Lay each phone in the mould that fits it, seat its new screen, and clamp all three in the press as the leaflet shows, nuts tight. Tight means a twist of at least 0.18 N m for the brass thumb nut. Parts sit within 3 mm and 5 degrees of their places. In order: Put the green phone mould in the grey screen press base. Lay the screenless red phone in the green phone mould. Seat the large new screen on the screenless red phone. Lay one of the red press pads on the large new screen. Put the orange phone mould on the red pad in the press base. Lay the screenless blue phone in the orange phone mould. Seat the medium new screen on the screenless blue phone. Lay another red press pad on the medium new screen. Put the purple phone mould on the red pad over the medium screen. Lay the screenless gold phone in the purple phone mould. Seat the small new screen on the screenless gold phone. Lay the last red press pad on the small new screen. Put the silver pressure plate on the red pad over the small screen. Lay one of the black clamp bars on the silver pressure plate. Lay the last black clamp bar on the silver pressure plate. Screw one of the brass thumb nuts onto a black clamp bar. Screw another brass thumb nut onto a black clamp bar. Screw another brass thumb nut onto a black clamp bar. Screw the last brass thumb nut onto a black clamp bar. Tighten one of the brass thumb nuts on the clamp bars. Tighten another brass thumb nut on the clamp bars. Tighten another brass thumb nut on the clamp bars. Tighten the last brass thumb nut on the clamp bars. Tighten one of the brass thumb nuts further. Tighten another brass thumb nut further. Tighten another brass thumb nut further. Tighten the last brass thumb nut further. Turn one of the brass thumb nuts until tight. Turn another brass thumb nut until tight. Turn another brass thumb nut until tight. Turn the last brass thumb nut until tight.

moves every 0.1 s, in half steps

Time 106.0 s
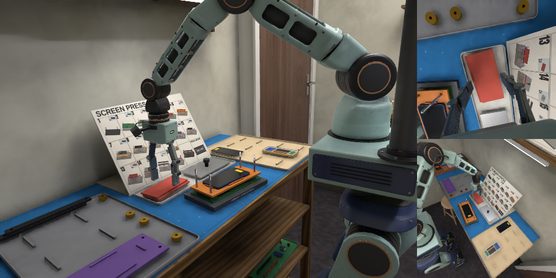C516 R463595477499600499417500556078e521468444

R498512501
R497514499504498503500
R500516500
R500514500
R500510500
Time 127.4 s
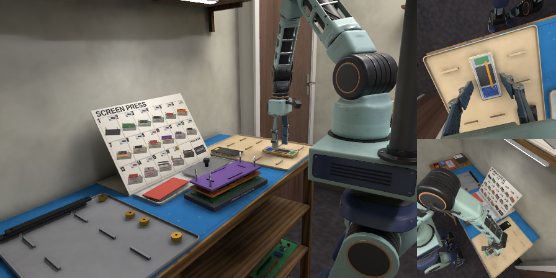C516 R569595552502600499437500422075e573455496

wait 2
R500506500
R500514500500498500500
R500516500
R500516500
R499514498
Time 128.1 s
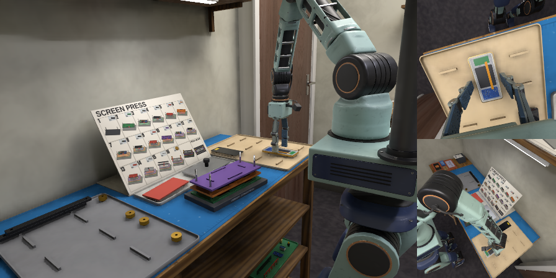C516 R569598551502600499438500422075e573457498

R499512498
hold
hold
R500500500501500502477
hold
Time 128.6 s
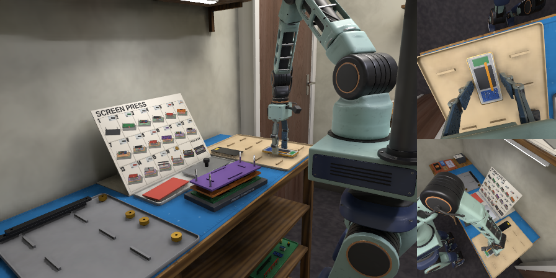C516 R569599551501600499438500422074e573458499

hold
hold
hold
hold
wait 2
R500488500
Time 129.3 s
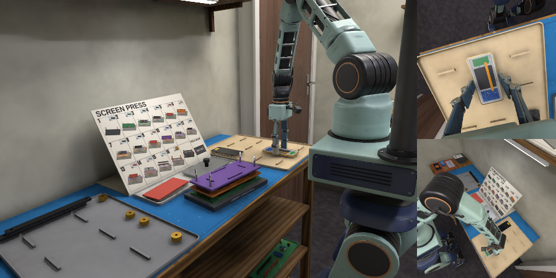C516 R569599551501600499438500422065e573457499

R499470498500502500500
R499444498500514500500
R496424497499528498500
R490420489499534498500
R487426482500536500500
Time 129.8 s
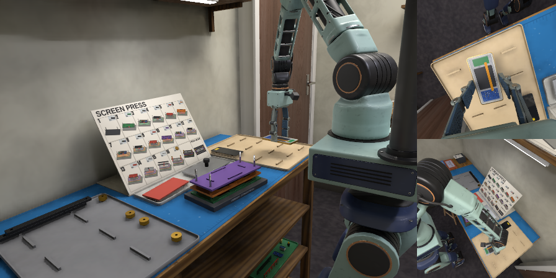C516 R568584550501600499425500433065e573449489

R482438473500538500500
R476448465498538501500
R467460456497538499500
R461470448499538498500
R453482438500536500500
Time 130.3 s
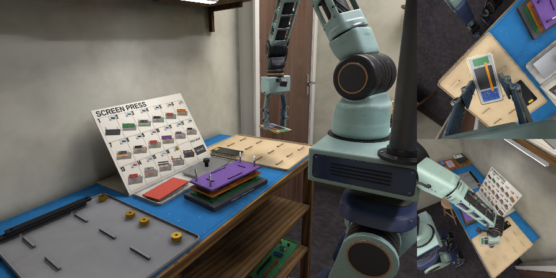C516 R563572542501600499408500461065e570441474

R450490431498538501500
R447496426498538501500
R444500423500536500500
R443500421500536500500
R443500421498538501500
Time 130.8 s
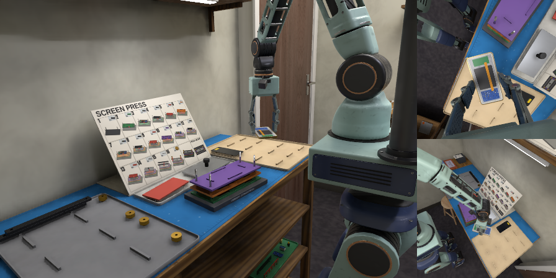C516 R547570520500600499400500498065e568436460

R444500423498538501500
R444500423498538501500
R443500421498538501500
R444498423498538501500
R444498423498538501500
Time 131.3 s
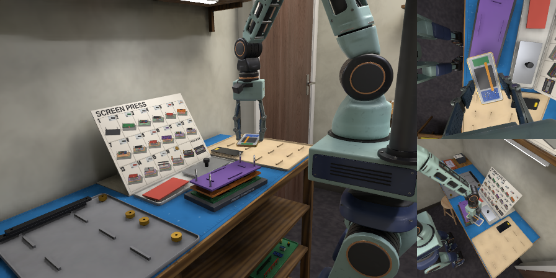C516 R534570501500600499405500530065e567435450

R442496424498538501500
R443498421498538501500
R445502422499538503500e484502463
R450510431501538502500e475506468
R455520442500536500500e467512474
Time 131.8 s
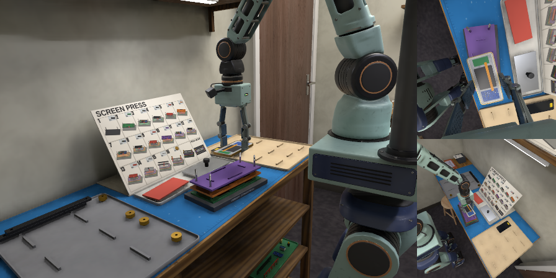C516 R520570480499600499421500561065e563435440

R466542459498524501500
R478558473
R489550487
R496530497
R500514500
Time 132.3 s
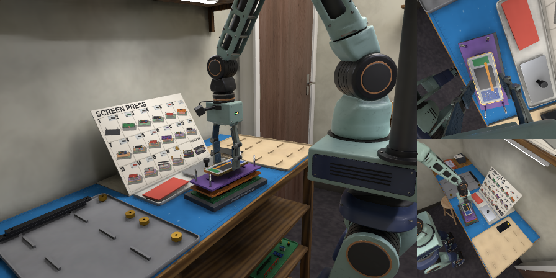C516 R513582471499600499431500572065e552440439

R502508499
hold
R500502500
hold
hold
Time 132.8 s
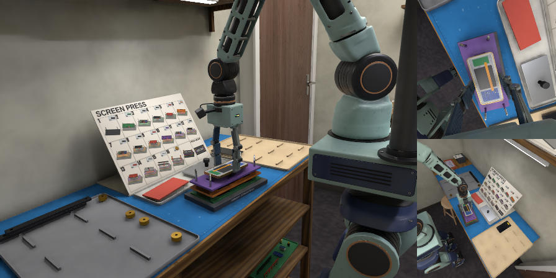C516 R513583471498600499430500572065e551441439

hold
hold
R500504500
R498508501
R498508501
R500506500500502500500
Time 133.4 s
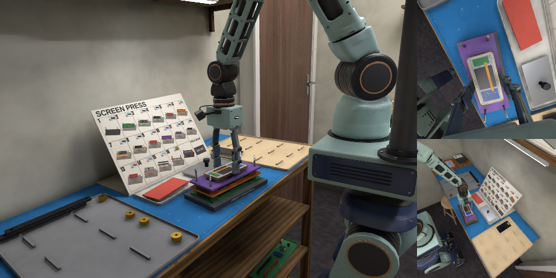C516 R512585471499600499431500572065e550441440

R500508500
R500508500
R500508500
R500498500
hold
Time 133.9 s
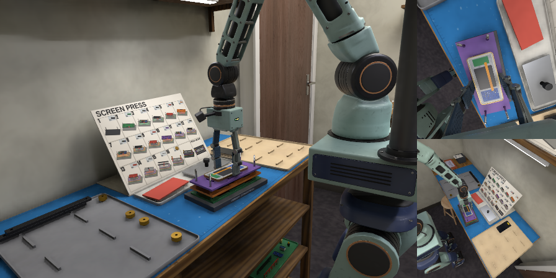C516 R513586471499600499431500572065e549442440

hold
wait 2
R500500500
R500500500500500500514
R500500500500500500509
hold
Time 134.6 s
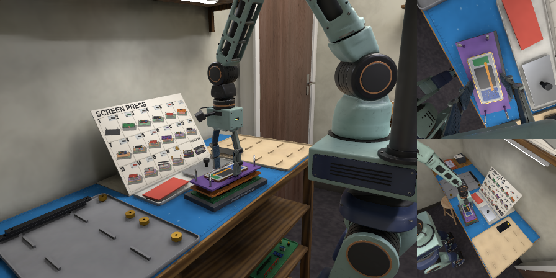C516 R513586471498600499431500572074e549442440

hold
hold
hold
R500488500
R501472502500498500496
R501450511500484500500
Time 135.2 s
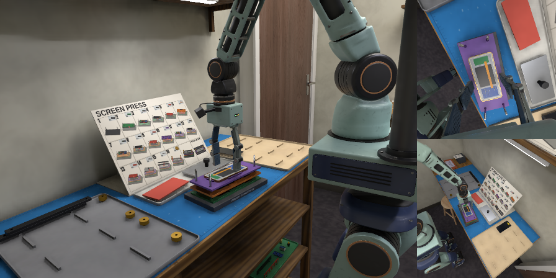C516 R513582472498600499430500571071e551440439

R502438521500472500500
R504448538500466500500
R504466556499464498500
R502482575501462497500
R505492585502462499500
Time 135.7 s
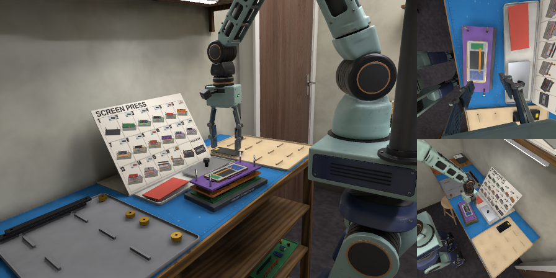C516 R513571487499600499410500544071e558437444

R505496591500462500500
R505498596500462500500
R505502600500462500500
R503504599500462500500
R503504599503462501500
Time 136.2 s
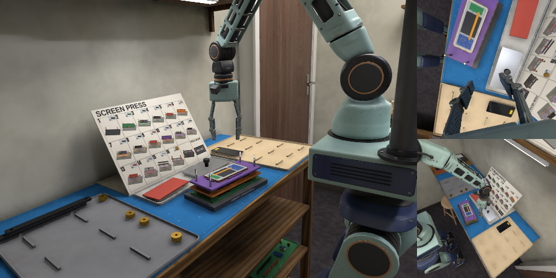C516 R514571513500600498400500509071e553442458

R502504597503462501500
R503502595501464502500
R505500594500464500500
R505498596502462499500
R503498595503462501500
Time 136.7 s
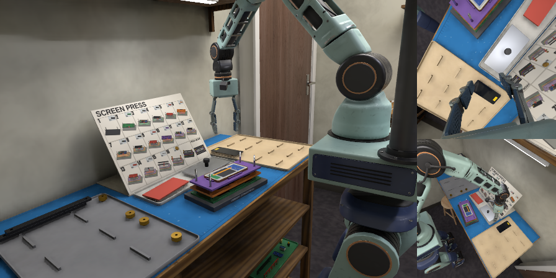C516 R514571537501600498403501478071e551450474

R502504589501462502500
R505514582501462502500
R505526573501462502500
R504538561503462501500
R503552546503462501500
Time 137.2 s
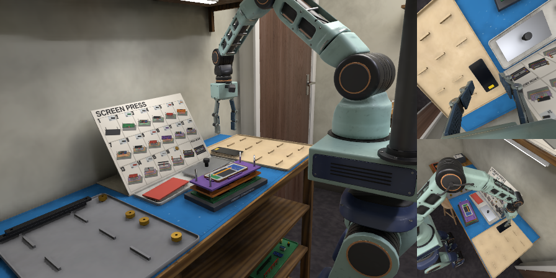C516 R514578559501600498419500441071e551461490

R500564531501464502500
R499572521500466500500
R496574511502468499500
R497556504503478501500
R501532502
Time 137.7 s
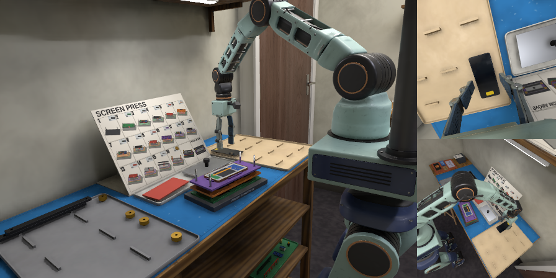C516 R514595563501600499437500422071e549472499

R503516501501498502500
R502510499
hold
hold
R500500500
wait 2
R501504502
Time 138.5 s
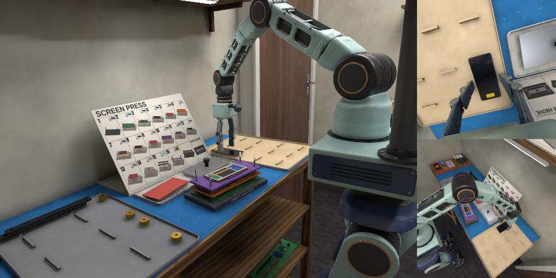C516 R514597563501600499438500422071e549473500

R503508501
R503512501
R503514501
R500514500
R500510500
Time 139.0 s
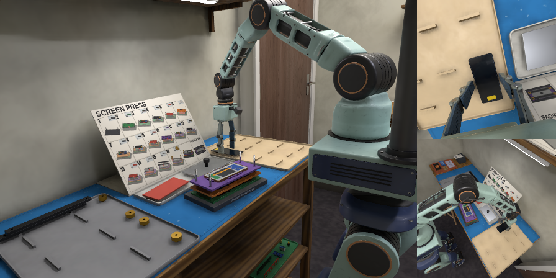C516 R515600563501600499438500422071e549475501

hold
R500502500
R500500500500500500486
hold
hold
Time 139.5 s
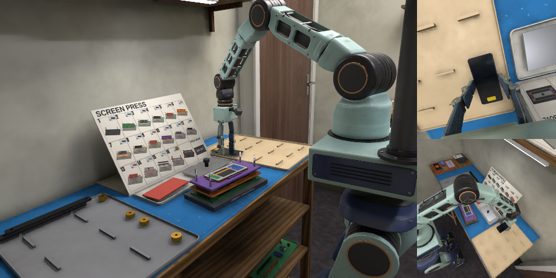C516 R515601563501600499438500422062e549476501

R500500500
hold
hold
R500500500500500500491
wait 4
R502488499
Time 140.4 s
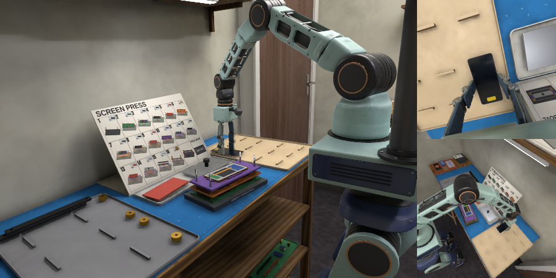C516 R515601563501600499438500422062e549476501

R502470499500502500500
R502446499500514500500
R501430497499528498500
R498424492499534498500
R497428486499536498500
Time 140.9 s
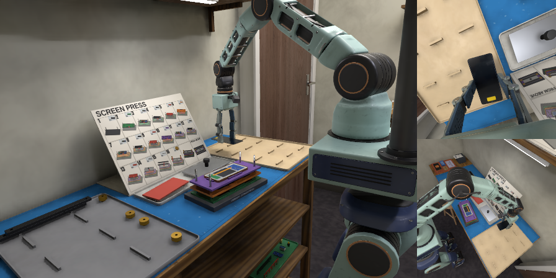C516 R515588563501600499427500431061e550467496

R498438474500538500500
R500448464500538500500
R501458453500536500500
R498466443499536498500
R497476432499538498500
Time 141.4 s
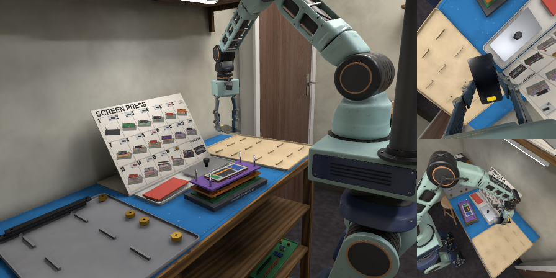C516 R515573552500600499407500464061e551456483

R495484424497538499500
R495492418498536501500
R493496414500536500500
R493498410499538498500
R495500409499538498500
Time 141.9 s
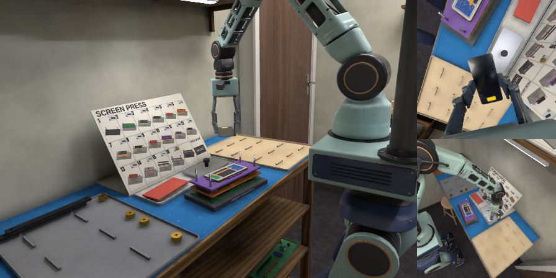C516 R515570532500600499400500495061e552446468

R495502409497536499500
R493500410497536499500
R494500411498536501500
R494502411500538500500
R495502409499538498500
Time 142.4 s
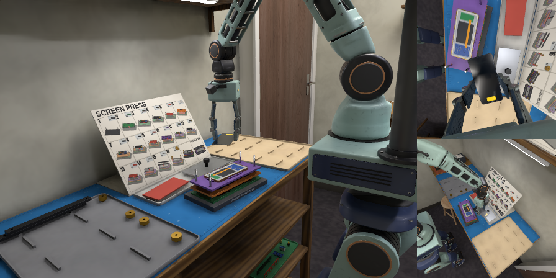C516 R513571504499600499406499534061e555440454

R495500406499536498500
R496498408498536501500
R498500411498538501500
R498508420497538499500
R496518430499536498500e495500464
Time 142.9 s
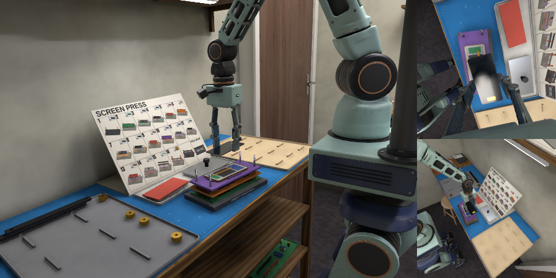C516 R513571480499600499423500564061e559437442

R498538447499524498500
R500554464500510500500
R502548481498504501500
R499530494
R499516498
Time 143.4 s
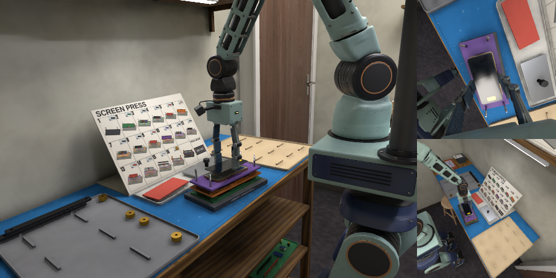C516 R513582471499600498431501573061e552440439

R498510501
hold
hold
hold
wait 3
R499504498500498500500
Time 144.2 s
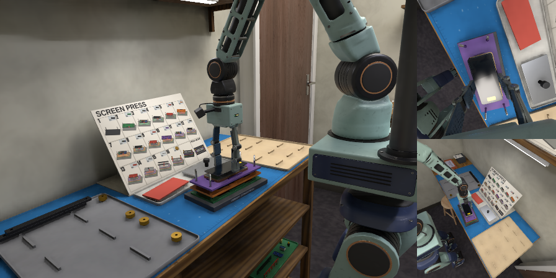C516 R513583471499600498431500573061e551441439

R499506498
R500508500
R501508502
R499508503
R498506501
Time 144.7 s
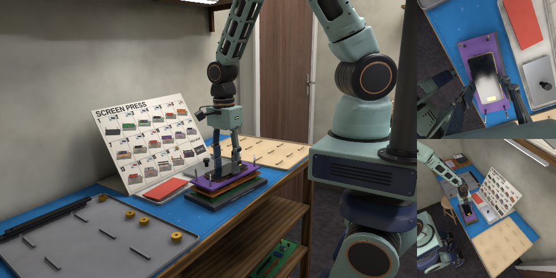C516 R513585471499600498431500572061e549442440

R500506500
R500500500
hold
hold
hold
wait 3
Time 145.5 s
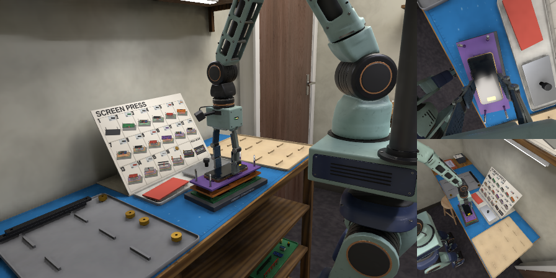C516 R512585471499600498431500572061e549442440

R500498500500500500514
R500498500500500500507
hold
hold
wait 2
R500496500
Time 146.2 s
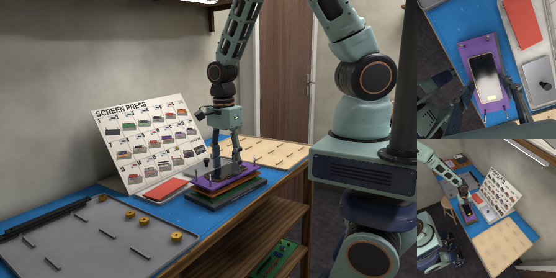C516 R512585471499600498431500572069e549442440

R499492498500500500510
R502494499
hold
hold
hold
R499502498
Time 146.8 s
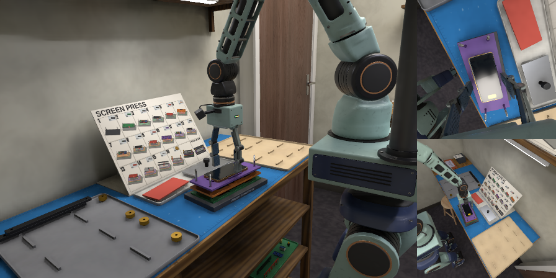C516 R513584471499600498431500572079e550441440

R499506498
R500508500
R500508500
R500508500
R500506500
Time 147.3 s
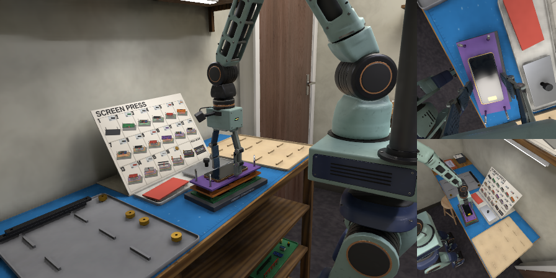C516 R513586471499600499431500572079e549442440

hold
hold
R500500500500500500482
hold
hold
hold
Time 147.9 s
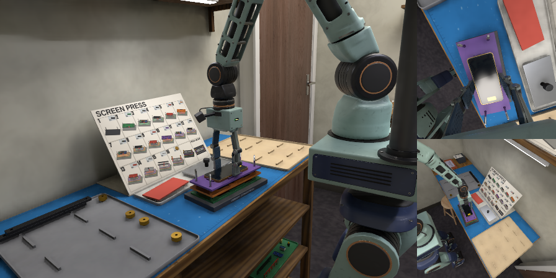C516 R513586471499600499431500572066e548442440

hold
hold
R502500499500500500493
R502500499500500500504
hold
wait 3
